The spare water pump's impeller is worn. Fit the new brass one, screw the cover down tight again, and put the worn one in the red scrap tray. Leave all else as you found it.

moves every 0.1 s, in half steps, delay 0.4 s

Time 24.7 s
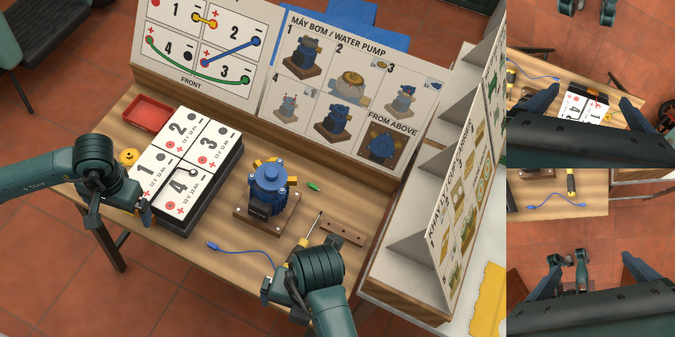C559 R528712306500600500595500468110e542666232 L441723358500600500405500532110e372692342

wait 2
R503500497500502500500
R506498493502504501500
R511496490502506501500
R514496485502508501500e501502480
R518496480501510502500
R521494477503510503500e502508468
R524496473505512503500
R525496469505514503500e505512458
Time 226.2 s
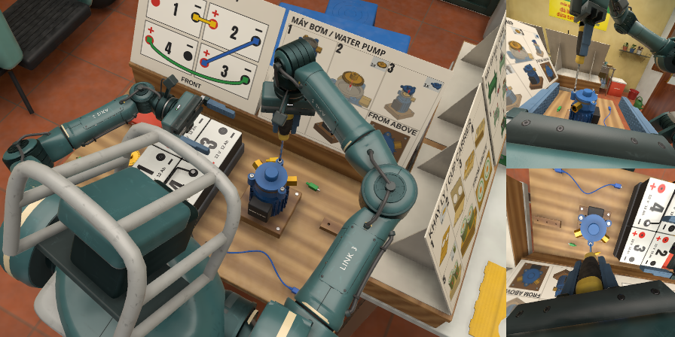C559 R526717408500600499400500506029e561671343 L491730415588500453453500412110e383732394

R500504500500482500500
R500506500500482500500
R500504500500484500500
R500504500500484500500
R500504500500482500500
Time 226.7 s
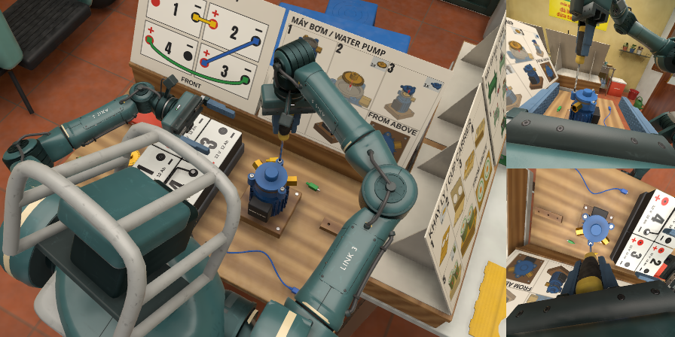C559 R526717408500600499400500490029e562671343 L491730415588500453453500412110e383732394

R500506500500482500500
R500504500500484500500
R504504501499484502500
R504504501499484502500
R500504500500484500500
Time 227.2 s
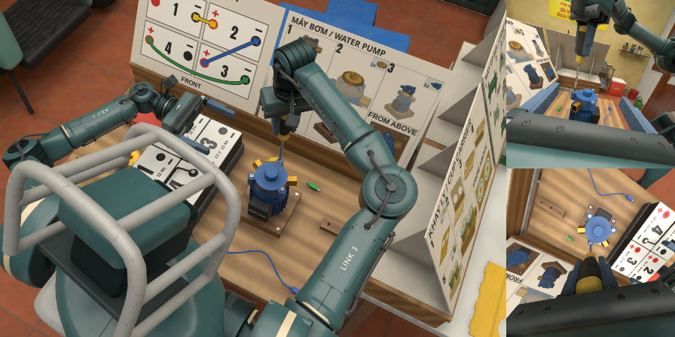C559 R526717408501600500403501475029e562672343 L491730415588500453453500412110e383732394

R498504499501482498500
R499504502498482499500
R499504502498484499500
R500504500500484500500
R500504500500482500500
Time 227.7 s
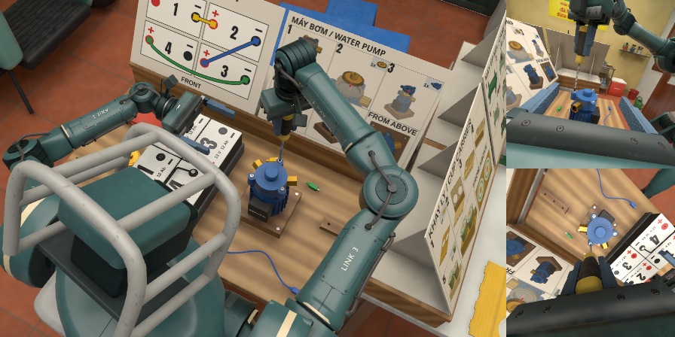C559 R526717408501600500409501459029e562672343 L490730415588500453453500412110e383732394

R500504500500482500500
R500504500500484500500
R500504500500484500500
R500504500500482500500
R500504500500482500500
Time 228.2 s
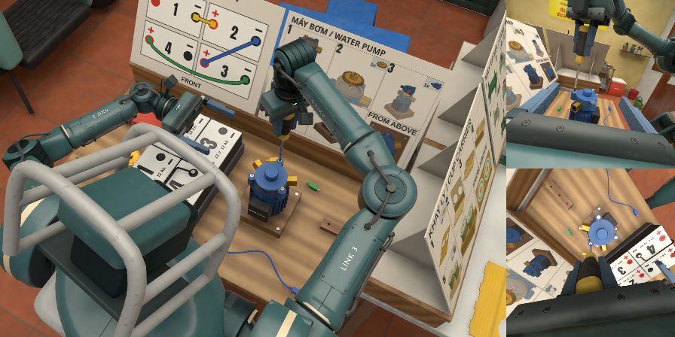C559 R526717408501600499415500447029e562673343 L491730415588500453453500412110e383732394

R500504500500484500500
R500504500500484500500
R500504500500482500500
R504504501499482502500
R504504501499484502500
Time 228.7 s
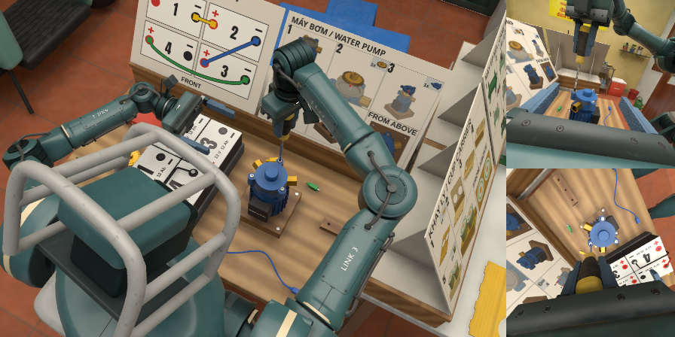C559 R526717408501600500425501434029e562673343 L490730415588500453453500412110e383732394

R500504500500484500500
R498504499501482498500
R501504502498482499500
R499504502498484499500
R500504500500484500500
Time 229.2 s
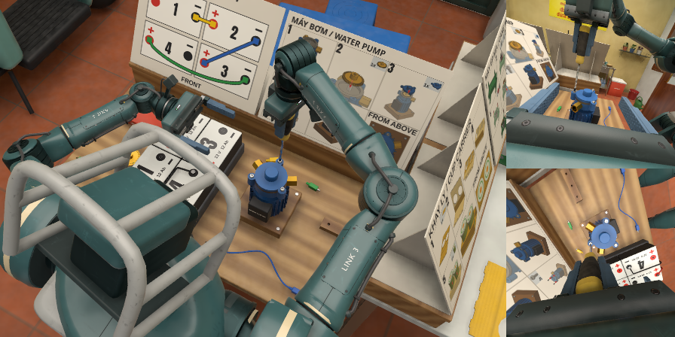C559 R526717408500600500435500424029e562674343 L491730415588500453453500412110e383732394

R502504501500482500500
R500504500500484500500
R502504501500484500500
R502506501500482500500
R502504501500484500500
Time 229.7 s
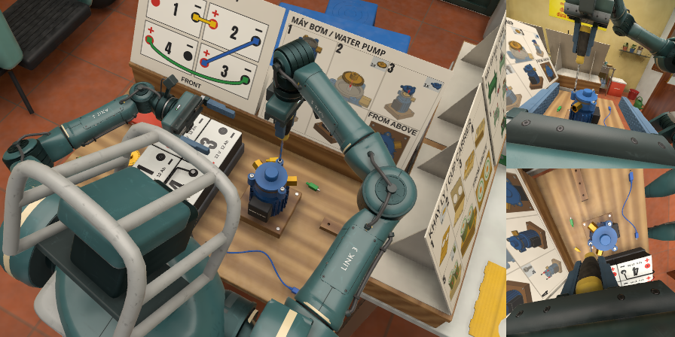C559 R526717408501600500447500415029e562674343 L490730415588500453453500412110e383732394

R498504499501484498500
R502504501500482500500
R502504501500482500500
R500504500500484500500
R502504501500484500500
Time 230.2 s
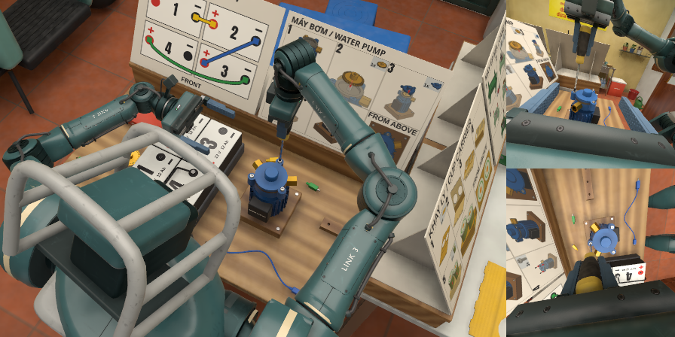C559 R526717408501600500462501407029e562674343 L491730415588500453453500412110e383732394

R502504501500484500500
R502504501500484500500
R498504499501482498500
R502504501500482500500
R502504501500484500500
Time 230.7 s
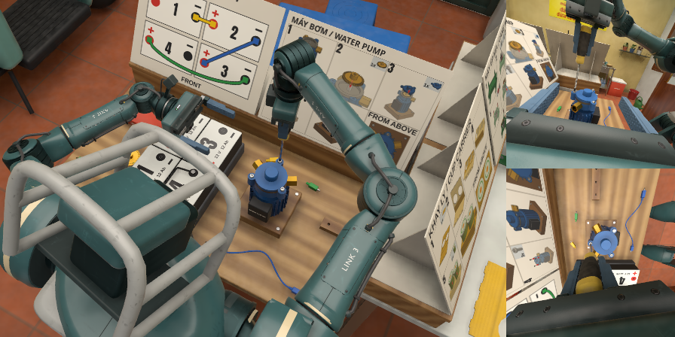C559 R526717408500600500475500403029e562675343 L490730415588500453453500412110e383732394

R502504501500484500500
R498504499501482498500
R502504501500482500500
R499504504498484499500
R499504504498484499500
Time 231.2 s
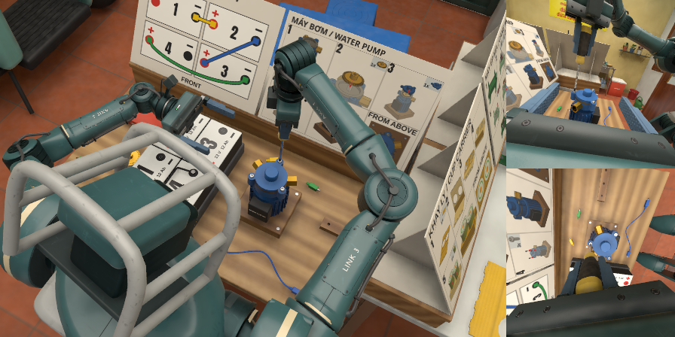C559 R526717408500600501490501400029e563675343 L491730415588500453453500412110e383732394

R502504501500484500500
R501504498502482501500
R501504498502482501500
R502504501500484500500
R499504504498484499500
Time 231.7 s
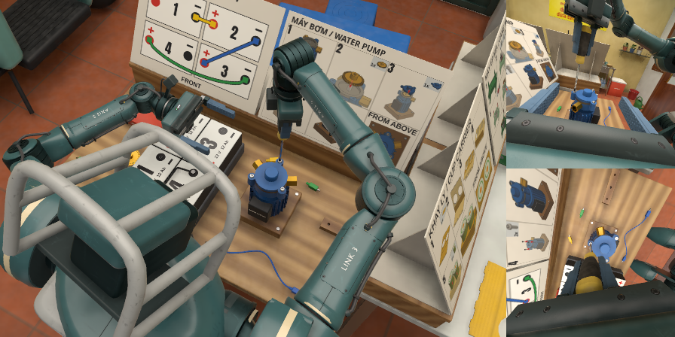C559 R526717408501600500507500400029e562675344 L490730415588500453453500412110e383732394

R502504501500484500500
R499504502500482500500
R499504502500482500500
R501504502500484500500
R499504502500484500500
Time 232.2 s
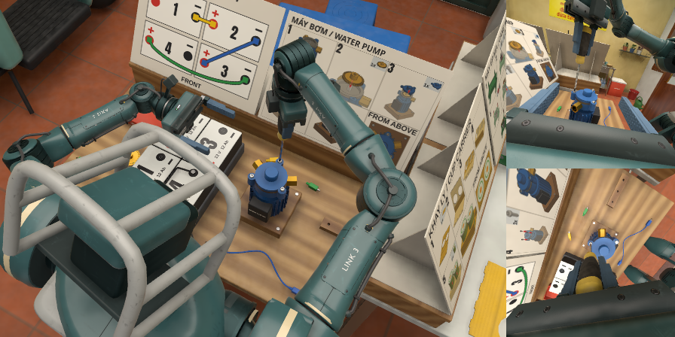C559 R526717408501600500521500402029e562676344 L491730415588500453453500412110e383732394

R499504502500484500500
R501504498502482501500
R501504498502482501500
R499504502500484500500
R499504502500484500500
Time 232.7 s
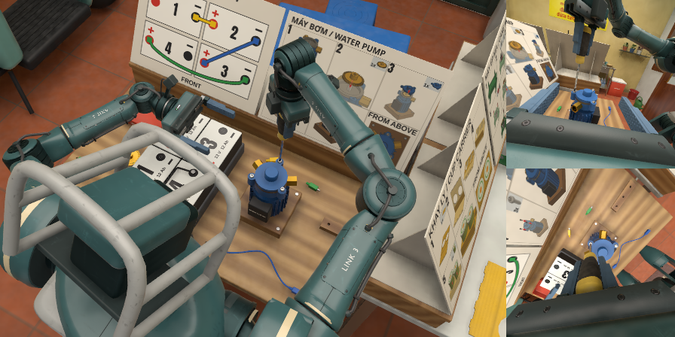C559 R526717408501600500535500406029e562676344 L491730415588500453453500412110e383732394

R499504502500484500500
R499504502500482500500
R499504502500482500500
R499504502500484500500
R501504498502484501500
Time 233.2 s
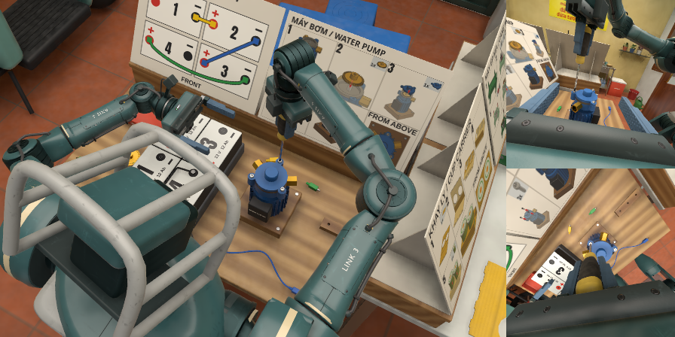C559 R526717408501600501549500413029e562676344 L490730415588500453453500412110e383732394

R501504498502482501500
R499504502500482500500
R499504502500484500500
R499504502500484500500
R499504502500482500500
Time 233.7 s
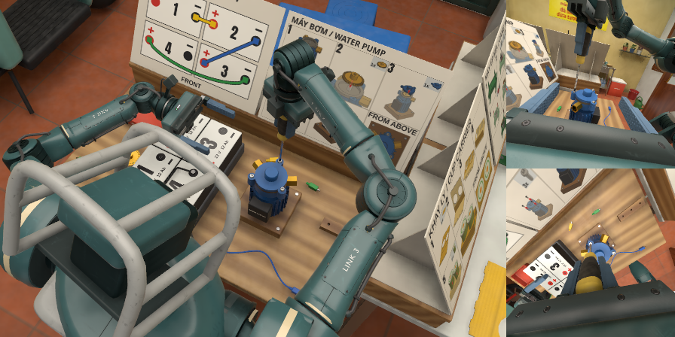C559 R526717408501600501563501422029e563677344 L491730415588500453453500412110e383732394

R499504502500482500500
R499504502500484500500
R504504499501484502500
R502504499501482502500
R499504502500482500500
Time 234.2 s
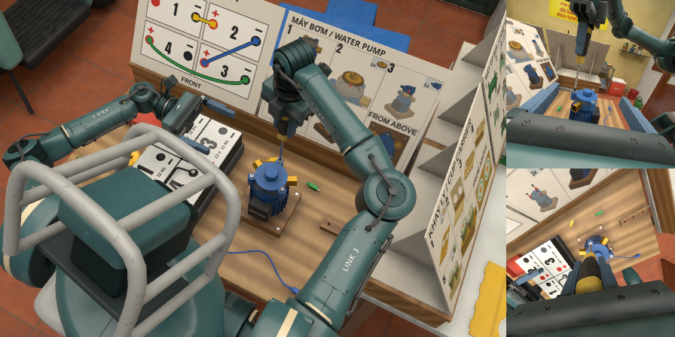C559 R526717408501600501574500433029e562677344 L491730415588500453453500412110e383732394

R497504503499484498500
R499504502500484500500
R501504498502486501500
hold
hold
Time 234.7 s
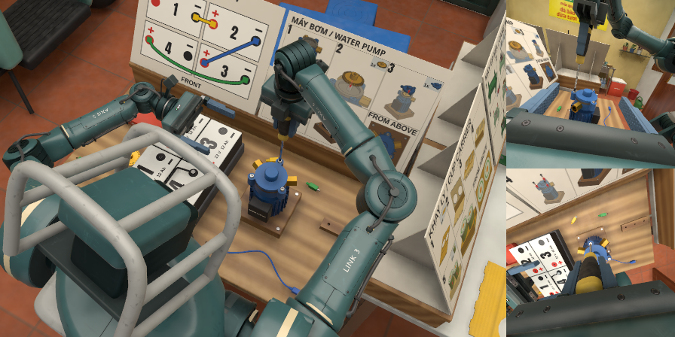C559 R526717408500600501583500444029e563677344 L491730415588500453453500412110e383732394

hold
R500498500
R500496500
R500494500
R501492502498500501500
R501494504
R499498502500500500500
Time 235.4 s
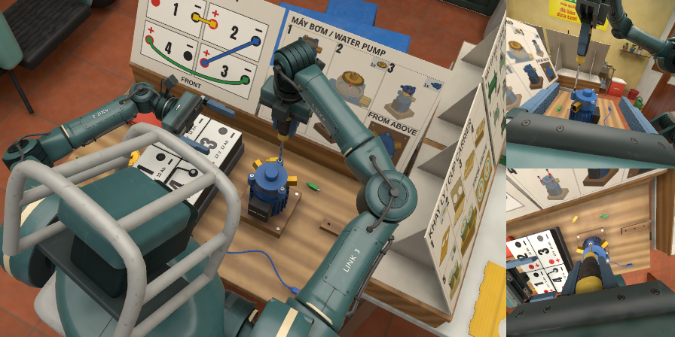C559 R526717408501600501587500450029e563677344 L491730415588500453453500412110e383732394

hold
hold
R502498501500520500500
R500498500500554500500
R500500500500580500500
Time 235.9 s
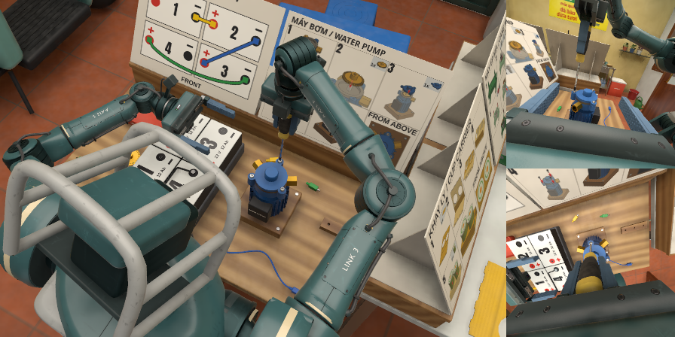C559 R526716408500600500587500450029e562677344 L491730415588500453453500412110e383732394

R500500500500586500500
R500500500500588500500
R498500499500590500500
R498500499500588500500
R500500500500588500500
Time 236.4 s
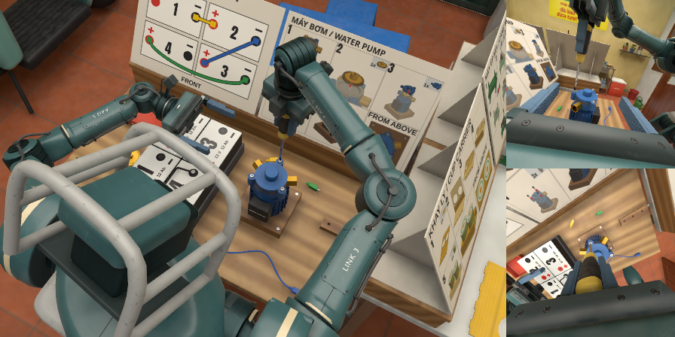C559 R526715408500600501565500424029e562676344 L491730415588500453453500412110e383732394

R500500500500588500500
R500500500500588500500
R500498500500590500500
R500498500500588500500
R500500500500588500500
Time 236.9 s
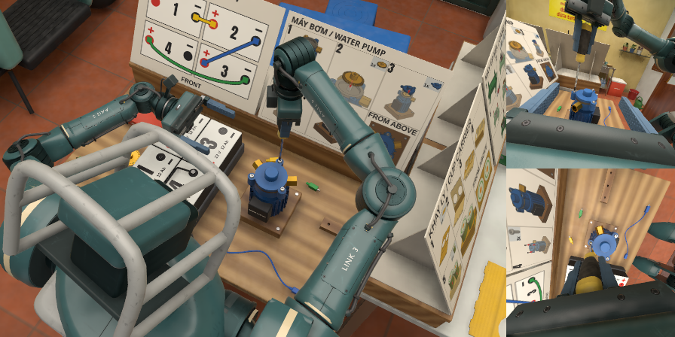C559 R526716408501600500489500401029e562675344 L491730415588500453453500412110e383732394

R500500500500588500500
R500500500500590500500
R501500498500590500500e499486496
R501500498500568500500
R500498500500534500500
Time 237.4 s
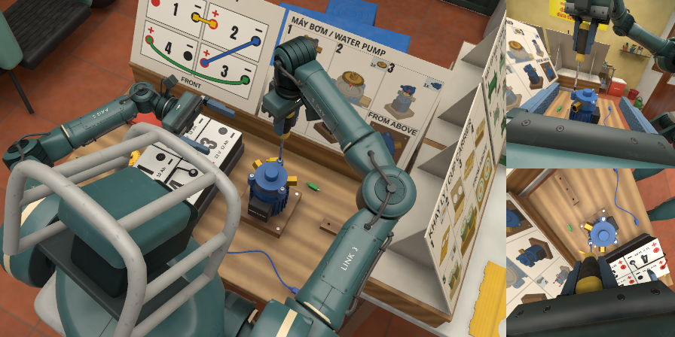C559 R526716408500600499420500439029e562674344 L491730415588500453453500412110e383732394

hold
hold
hold
hold
hold
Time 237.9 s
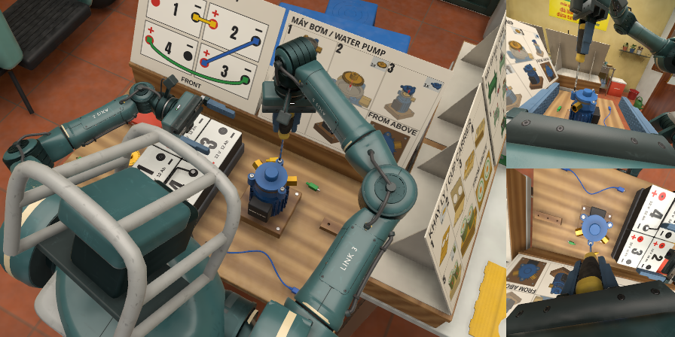C559 R526716408500600499400500500029e561671343 L491730415588500453453500412110e383732395

R500502500
R500506500
R500506500
R500506500
R500506500
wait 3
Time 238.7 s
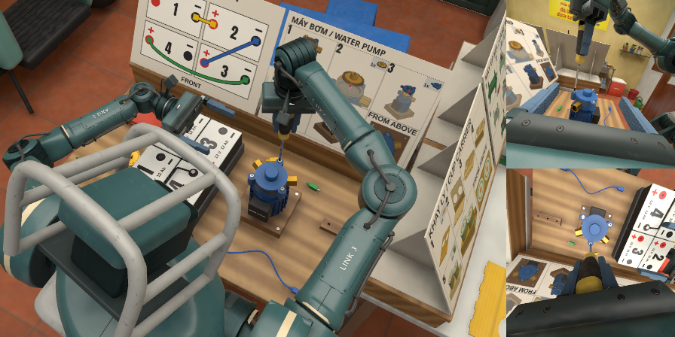C559 R526716408500600499400500500029e561672343 L491730415588500453453500412110e383732395

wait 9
R500498500
R500496500
R500494500
R500494500
R500494500
hold
hold
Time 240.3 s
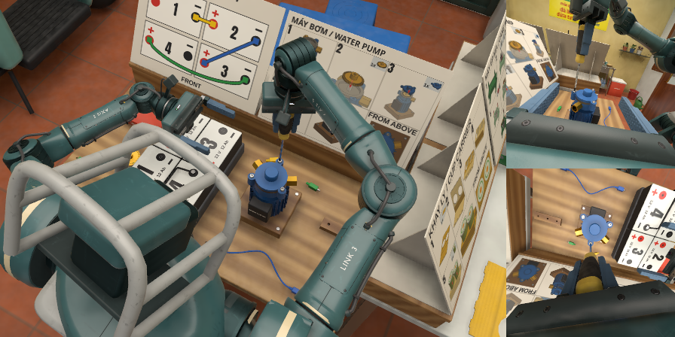C559 R526716408500600499400500500029e561672343 L491730415588500453453500412110e383732395

hold
R500500500500518500500
R500500500500550500500
R500498500500572500500
R500498500500578500500
